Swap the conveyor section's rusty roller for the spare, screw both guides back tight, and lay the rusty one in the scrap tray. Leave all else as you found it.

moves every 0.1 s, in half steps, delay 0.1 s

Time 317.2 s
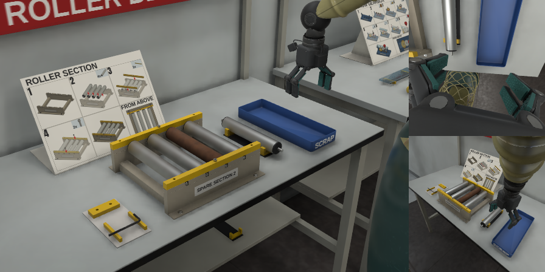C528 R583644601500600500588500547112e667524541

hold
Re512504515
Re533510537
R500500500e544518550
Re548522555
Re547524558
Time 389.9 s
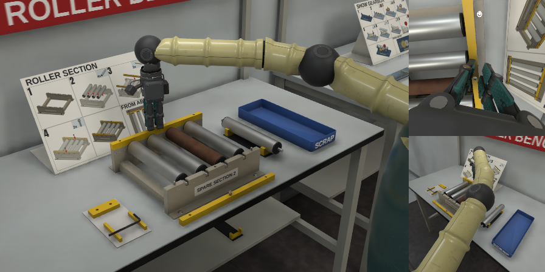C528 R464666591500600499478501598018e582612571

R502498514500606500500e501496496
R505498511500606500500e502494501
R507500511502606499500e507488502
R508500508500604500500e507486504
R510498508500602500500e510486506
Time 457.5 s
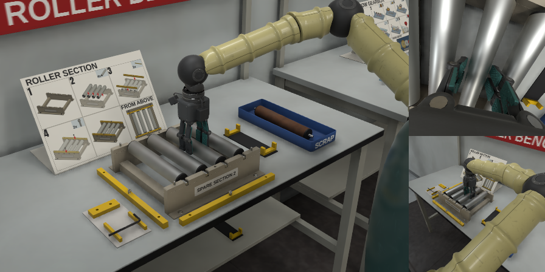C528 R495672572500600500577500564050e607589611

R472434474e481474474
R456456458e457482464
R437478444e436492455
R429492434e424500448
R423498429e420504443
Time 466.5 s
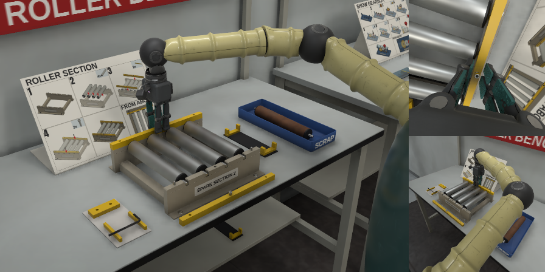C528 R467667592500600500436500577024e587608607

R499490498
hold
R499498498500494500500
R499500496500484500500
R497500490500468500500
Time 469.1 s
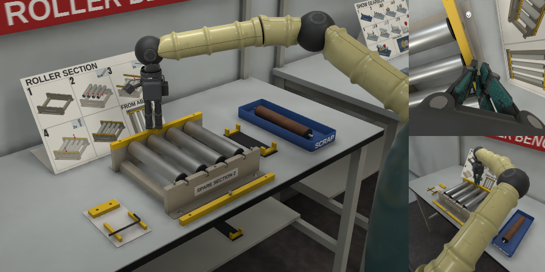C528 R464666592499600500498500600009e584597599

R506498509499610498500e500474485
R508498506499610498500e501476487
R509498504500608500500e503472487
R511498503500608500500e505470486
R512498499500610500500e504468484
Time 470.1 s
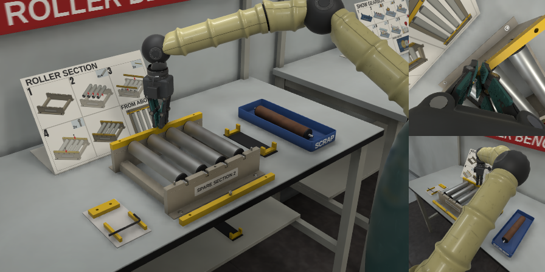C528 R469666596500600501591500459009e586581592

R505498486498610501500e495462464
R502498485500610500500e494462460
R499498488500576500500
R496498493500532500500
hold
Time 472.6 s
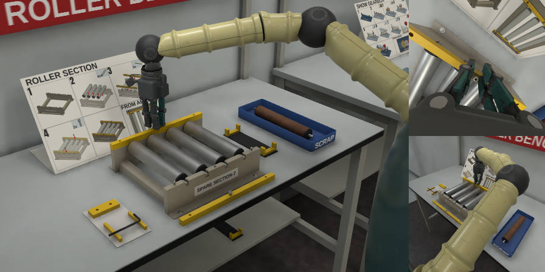C528 R464666593500600500541500591019e584593597

R499500488500390500500e501522512
R503500487500392500500e501522512
R505500488500392500500e504520514
R506500490500392500500e508518514
R508500490500392500500e508518514
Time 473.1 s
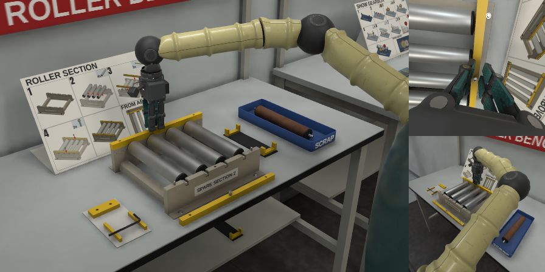C528 R464666590500600500443500582019e584599601

R510502491500392500500e510518516
R511500495500392500500e510518516
R512500497500392500500e509520516
R512500499499392498500e508520514
R511500501499394498500e507518512
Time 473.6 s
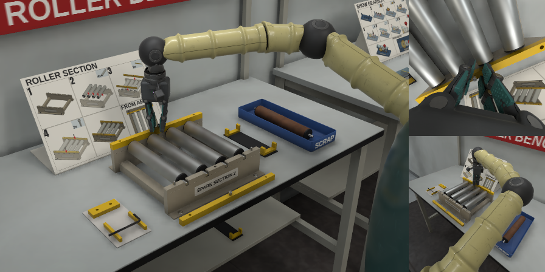C528 R467666589500600500400500495019e586604605

R511498503500396500500e510518514
R510500506500396500500e510518514
R508500508500396500500e507518512
R506500509500396500500e506530515
R505500509500398500500e504534514
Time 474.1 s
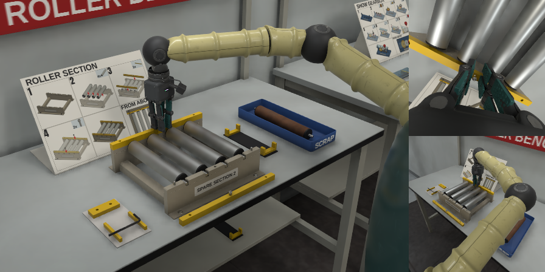C528 R470666590500600500448500414019e589609609

R503502510499408498500e500522506
R502500506500444500500
R500498500500480500500
hold
hold
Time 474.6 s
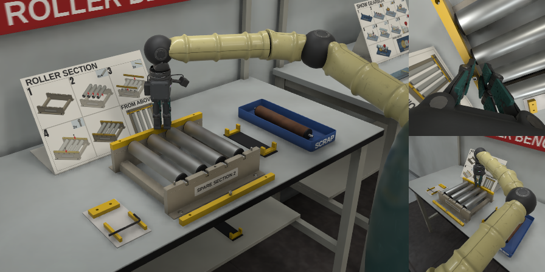C528 R471665592500600500500500400019e589613611

R499500498500500500482
R499500498
hold
hold
R499500496500512500500e499488496
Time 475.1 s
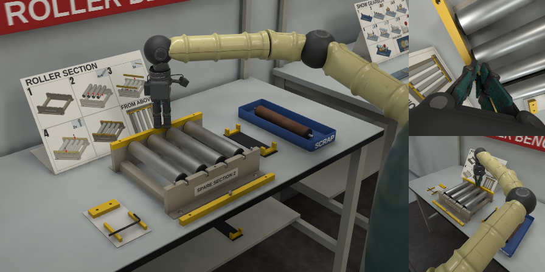C528 R471666593500600500500500400009e589613611

R497500490500550500500e501436479
R496500486500588500500e498384453
R494500485500606500500e494392448
R493500488502608499500e492436461
R491500488500606500500e488464472
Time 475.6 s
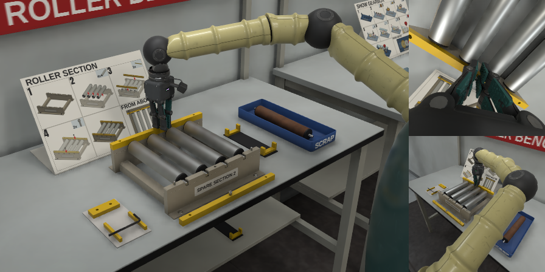C528 R470666591500600500439500421009e589596603

R489498490500606500500e489474476
R488498493500608500500e487476475
R486498493500610500500e486474471
R486498495501610502500e486474471
R487498499501610502500e486474471
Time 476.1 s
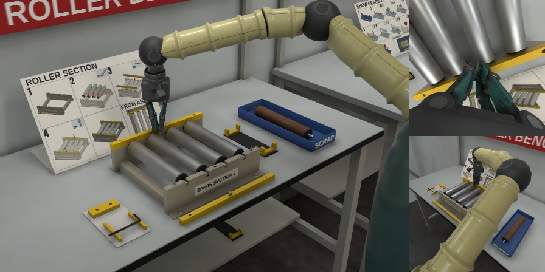C528 R467666589501600500400501510008e585588596

R488498501500612500500e486476471
R489496505500612500500e486476471
R489496507500612500500e487476468
R492496508502614499500e487476466
R494496510502616499500e489474466
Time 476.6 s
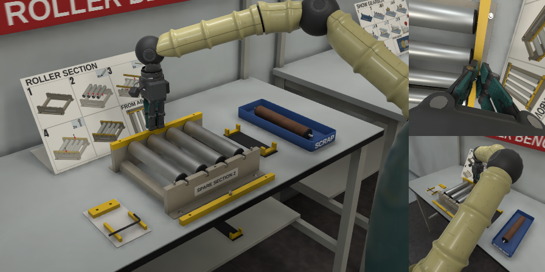C528 R464666591500600499458501591008e582582588

R497496511502616501500e491470465
R499496511502616499500e491472465
R503496510502616499500e490472463
R505496509502616499500e492470461
R508496508502616499500e493470458
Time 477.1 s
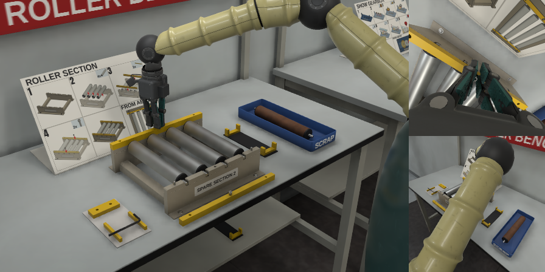C528 R465666594500600499552501585008e579575580

R510496506502616499500e492468455
R511496503502616499500e491470453
R510496499502616499500e488470449
R512496497500618500500
R511496495499616498500
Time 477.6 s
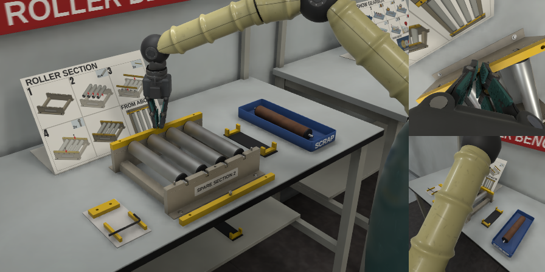C528 R468666596500600500598500483008e577567568

R510496491499616498500
R508496490501616498500e481482435
R507496488502616499500e481484435
R505496488500598500500
R502496493500554500500
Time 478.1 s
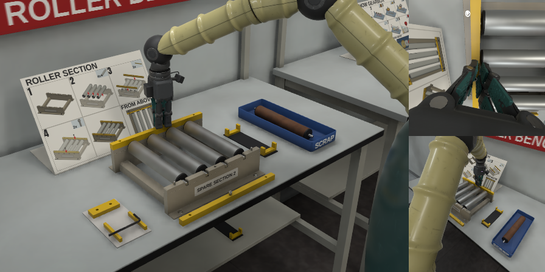C528 R470666594500600500531500405009e573561551

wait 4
R501494498
hold
R501492498
hold
hold
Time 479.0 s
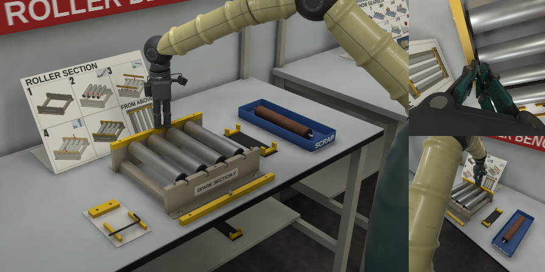C528 R471666593500600500517500402008e571560547

R501492498500500500514
R501492498500500500510
hold
hold
R499504502500482500500
R498502507500436500500
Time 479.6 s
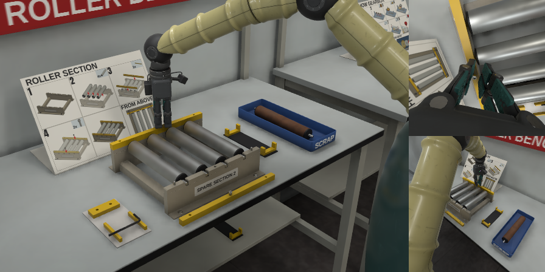C528 R471665593500600500517500402019e571560547

R496500509498400501500e521510565
R495500512498386501500e523516572
R490500511500384500500e520522567
R489500505500382500500e515526562
R488498501500382500500e513526557
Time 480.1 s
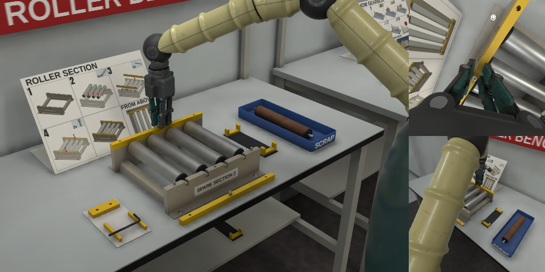C528 R469665595500600500586500449019e576563561

R488500501500384500500e510528553
R487500497500384500500e509530549
R486500495500384500500e508530545
R490500492500384500500e507530542
R493500489498382501500e508528539
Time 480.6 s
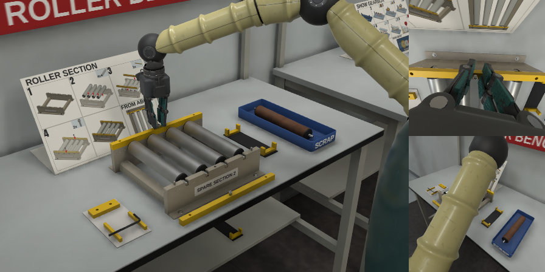C528 R466665595500600501585500553019e579571575

R495500489500382500500e507528535
R494500487500384500500e507528533
R498500486500386500500e509526533
R501500487500386500500e511526532
R505500488500388500500e511524532
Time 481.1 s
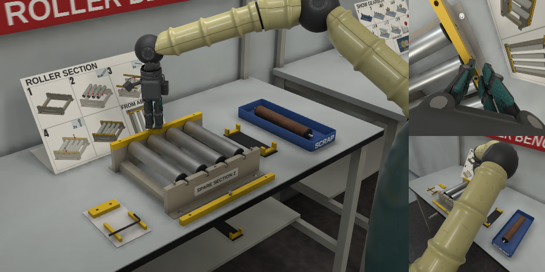C528 R464665592500600500492500600019e581578585

R507500488500388500500e510522530
R508500492498388501500e512522530
R511500493500390500500e512524530
R511500495500390500500e515526531
R511500495500388500500e512526530
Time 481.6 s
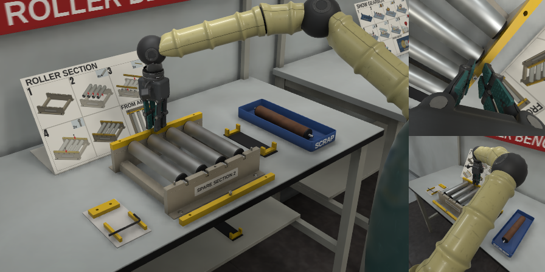C528 R466665590500600500410500543019e584585593

R512500499500388500500e514526529
R511500501500390500500e511526526
R510500506499394498500e511528524
R508500506499394498500e508528523
R508500508500394500500e510536528
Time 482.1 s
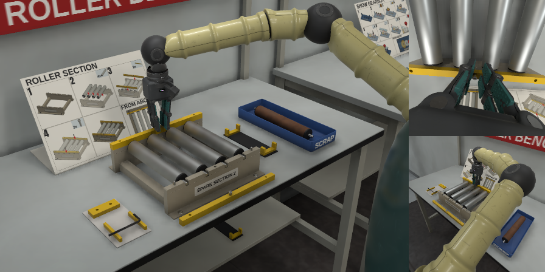C528 R469665590500600500417500444019e588592600

R506500507500418500500e508534523
R503500503500460500500
hold
hold
hold
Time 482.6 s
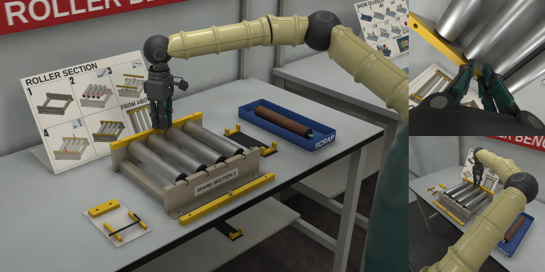C528 R470665591500600500461500408019e589597604

hold
hold
R500502500
R500504500
hold
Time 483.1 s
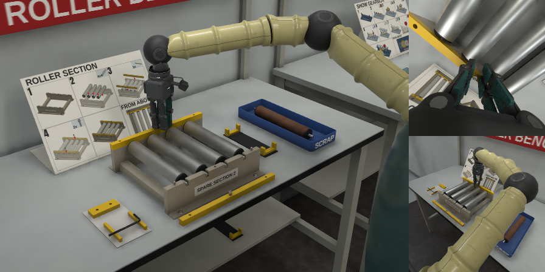C528 R470665591500600500460500408019e589597604

hold
hold
R500498500500500500482
hold
hold
R499500498
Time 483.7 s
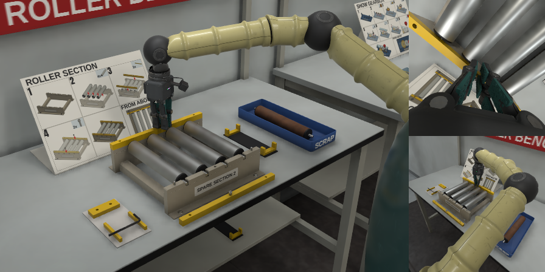C528 R470666591500600500460500408009e589598605

R499500496500520500500e496478486
R496500493500560500500e493458473
R494500491500594500500e490460472
R491500490500606500500e486468473
R490500492500606500500e486472473
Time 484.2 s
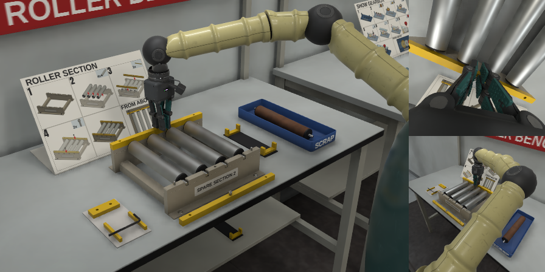C528 R470666590500600500428500431009e588591600

R488500495500608500500e486474471
R487500497500610500500e486476471
R487500499500612500500e483476469
R488502501500612500500e483476469
R489502505500612500500e485476469
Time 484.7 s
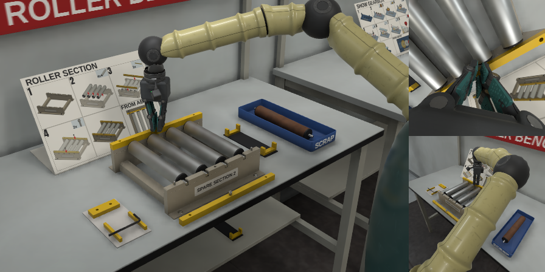C528 R467666589500600499403500526009e584584593

R489502507502610499500e485478467
R492502508502610499500e485478467
R492502510500612500500e487478466
R495502512500614500500e487476466
R497502511502616499500e489476466
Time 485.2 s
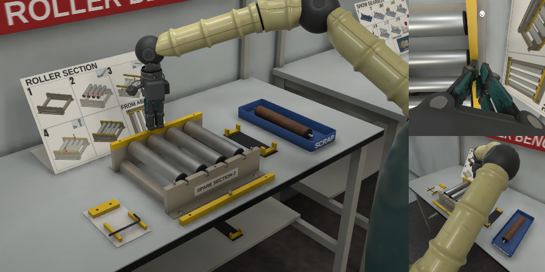C528 R464666592500600499474501597009e581578584

R501502512502616499500e490474463
R503502512502616499500e489474459
R505502511502618499500e489472459
R506502509502618499500e489472457
R508502506502616499500e490472453
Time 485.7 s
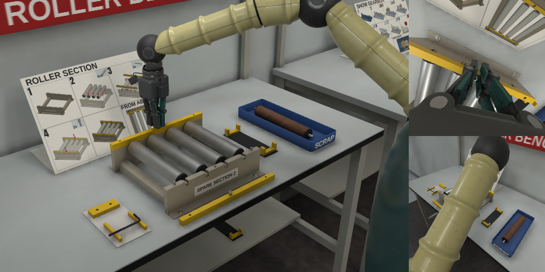C528 R465666595500600499574501567009e578571575

R509502504502616499500e488474447
R509502502502610499500e486476448
R508502500501598498500e487480452
R508500498501590498500e490484461
R507500494502598499500e491484459
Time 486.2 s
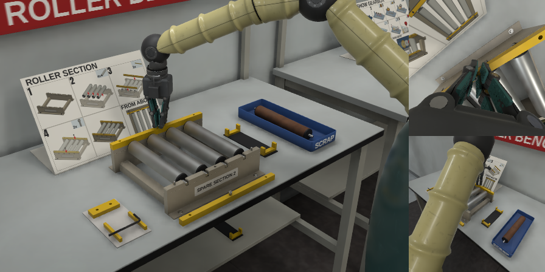C528 R468666596500600500596500472009e575565562

R508500492502610499500e486484446
R506500490500616500500
R503500489500612500500
R502500493502574499500
hold
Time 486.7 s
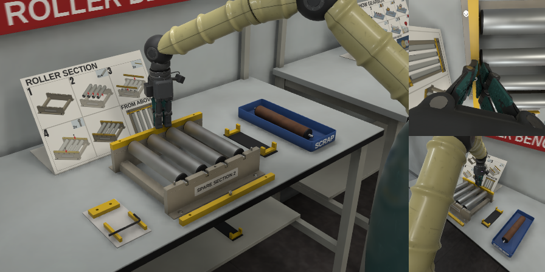C528 R470666593500600500528500404009e571561548

R500500500500504500500
hold
R498500501500500500514
R498500501500498500509
hold
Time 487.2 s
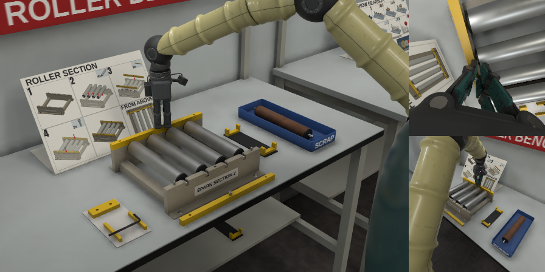C528 R470666593500600500515500401012e570561545

R502500499
R502500499500494500500
R499500502500456500500
R496500509500412500500e517508557
R493500512500388500500e523512570
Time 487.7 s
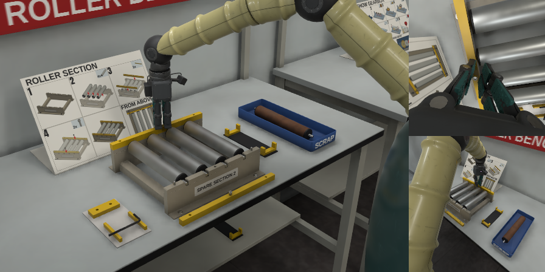C528 R470666593500600500529500404018e571561547

R492500510500384500500e521518569
R489500505500384500500e517522564
R488500503500382500500e514524558
R488500503500382500500e513526555
R487502499500384500500e510530553
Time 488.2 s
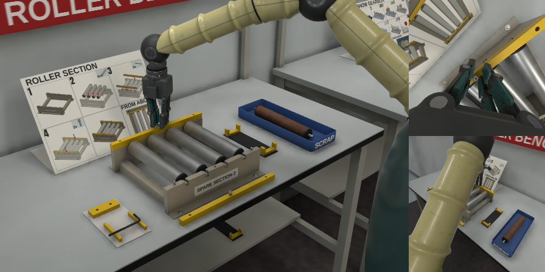C528 R468666596500600501598500480018e576566565

R486500495500384500500
R488500495500384500500
R492502492500384500500
R493500488498384501500e509530541
R494500487500382500500e509530541
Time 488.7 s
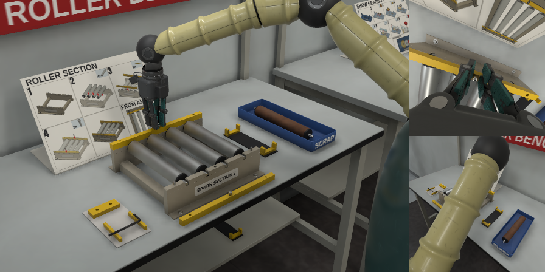C528 R464666595500600501563500578018e578573577

R497500488500382500500e510528537
R501500487500384500500e509526535
R505500486500384500500e511524532
R507500488500386500500e513524532
R507500488500388500500e513524532
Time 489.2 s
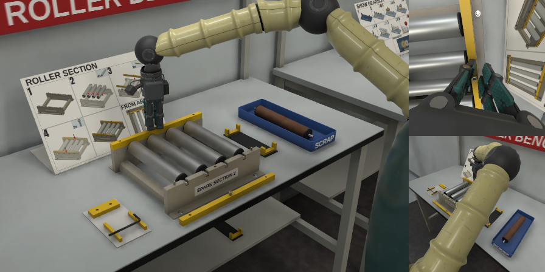C528 R464666591500600500459500591018e581580586

R508500492500388500500e513524532
R511500495499388498500e514524529
R512500497499388498500e514524527
R512500499500390500500e514524529
R513500501500390500500e517526531
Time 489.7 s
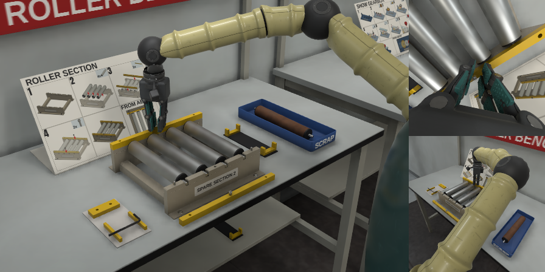C528 R467666589500600500401500510018e585587595

R511500503498392501500e514526527
R510500506500394500500e511526524
R508502506500394500500e509530525
R506500507500408500500e507538527
R503500505500448500500
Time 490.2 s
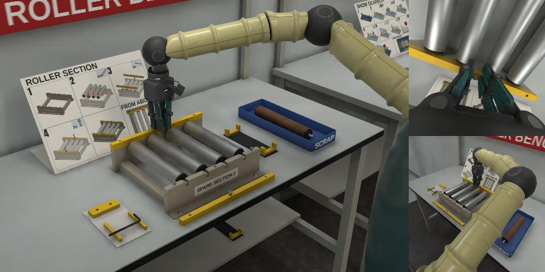C528 R470666591500600500439500421018e589594602

R501500502500482500500
hold
hold
R500500500499502498482
hold
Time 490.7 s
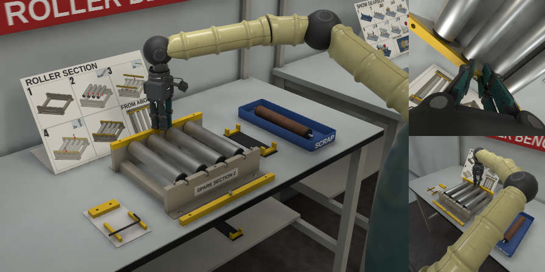C528 R470666591500600500459500409018e589597604

R499500498500500500500
hold
R499500498500514500500e500484492
R498500494500554500500e496460476
R495500491500588500500
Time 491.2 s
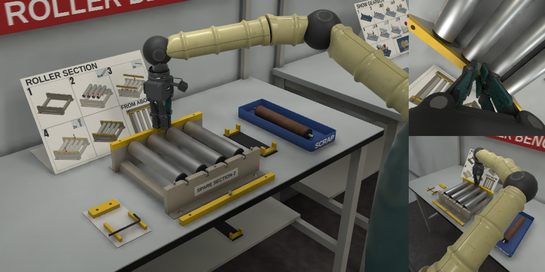C528 R470666591500600500455500411009e589596603

R492500492500604500500
R490500492500608500500e488472472
R488500495502608499500e486476473
R489500497502610499500e486476471
R487500499500612500500
